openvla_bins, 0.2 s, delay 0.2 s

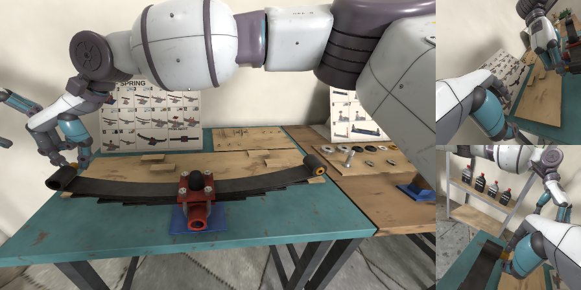R -342 41 397, -4 90 43, -100 -1 -7, 7, tips 22 37 153, 24 75 154, 8 54 85. L -529 -32 454, 19 73 66, -69 57 -45, 57, tips 21 -19 153, 30 -97 155, 6 -96 155. Base. Head -4 31. Camera 392, 0 -86 -52

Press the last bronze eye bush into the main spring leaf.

127 127 130 128 128 128 0 128 128 128 128 128 128 128 128 128 128 128 128 128 128 128 121 128 128 128 128 128 128 128 128 128 128 128 128 128 128
